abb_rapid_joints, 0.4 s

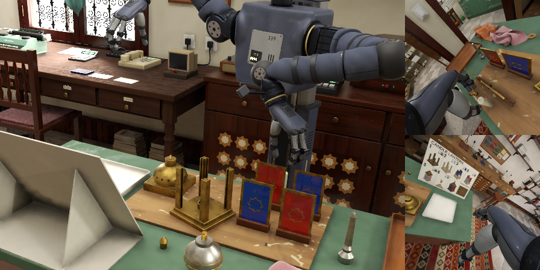R joints -13 136 28 121 102 -50 57, 473 -243 1155, 0 0 -100, 100 0 0, 96, tips 15 -12 123, 21 106 124, 4 106 125, -13 107 122, -28 104 102. L joints 100 53 -111 128 73 -111 158, 399 300 941, 0 0 -100, -7 -100 0, 41, tips 15 -19 125, 24 -74 126, 6 -75 126, -10 -40 67, -21 -39 59. Torso joints 680. Base. Camera 1367 899 1433, -68 -63 -37, -69 72 4
T_ROB_R: MoveAbsJ [-13.1,135.8,27.6,120.8,101.8,-50.3,56.7], vmax, fine, tool0;
T_ROB_R: g_MoveTo 96.0;
T_ROB_R: Set_thumb [15.0,-11.9,123.1];
T_ROB_R: Set_index [21.1,105.6,124.2];
T_ROB_R: Set_middle [4.0,106.2,125.3];
T_ROB_R: Set_ring [-12.5,106.7,121.6];
T_ROB_R: Set_little [-28.1,104.3,102.2];
T_ROB_L: MoveAbsJ [99.7,53.3,-111.4,127.5,73.4,-110.7,158.5], vmax, fine, tool0;
T_ROB_L: g_MoveTo 40.7;
T_ROB_L: Set_thumb [14.9,-18.8,124.8];
T_ROB_L: Set_index [23.8,-74.5,125.8];
T_ROB_L: Set_middle [6.0,-74.6,125.8];
T_ROB_L: Set_ring [-9.9,-40.0,66.5];
T_ROB_L: Set_little [-21.3,-39.2,59.3];
Set_torso [679.8];
Set_base [0.0,0.0,0.0];

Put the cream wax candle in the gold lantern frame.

T_ROB_R: MoveAbsJ [-13.1,135.8,27.6,120.9,101.7,-50.2,56.8], vmax, fine, tool0;
T_ROB_L: MoveAbsJ [100.3,52.8,-116.3,127.8,72.1,-106.9,160.9], vmax, fine, tool0;
T_ROB_L: g_MoveTo 33.1;
T_ROB_L: Set_thumb [14.9,-24.3,124.8];
T_ROB_L: Set_index [23.8,-69.5,125.8];
T_ROB_L: Set_middle [6.0,-70.1,125.8];
T_ROB_L: Set_ring [-10.0,-40.8,66.1];
T_ROB_L: Set_little [-21.1,-39.2,59.1];
Set_torso [680.7];
